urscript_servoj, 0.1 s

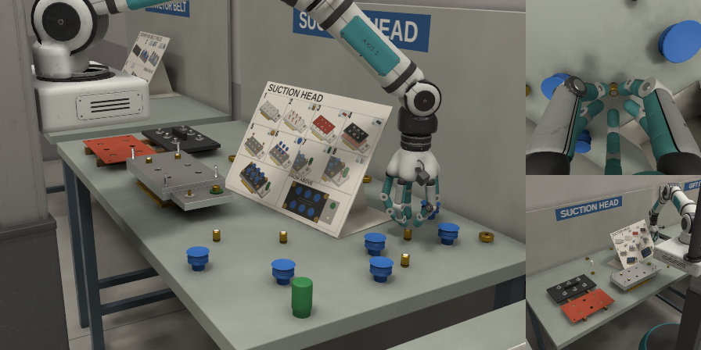R joints 32 67 66 0 47 -122, 621 -352 52, 0 0 -100, 1 100 0, 30, tips 0 -22 146, 22 -7 147, 14 18 146, -14 19 146, -21 -7 146. Torso joints 783. Base. Camera -260 -1168 526, 51 80 -31, 84 -54 0
servoj([0.5618, 1.1659, 1.1600, 0.0017, 0.8157, -2.1253])
rq_move(207)
set_thumb([0.000, -0.022, 0.146])
set_index([0.022, -0.007, 0.147])
set_middle([0.014, 0.018, 0.146])
set_ring([-0.014, 0.019, 0.146])
set_little([-0.021, -0.007, 0.146])
set_torso([0.783])
set_base([0.000, 0.000, 0.0000])

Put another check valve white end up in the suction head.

servoj([0.5618, 1.2039, 1.1416, 0.0023, 0.7947, -2.1251])
rq_move(208)
set_middle([0.013, 0.018, 0.146])
set_base([0.000, 0.000, 0.0001])
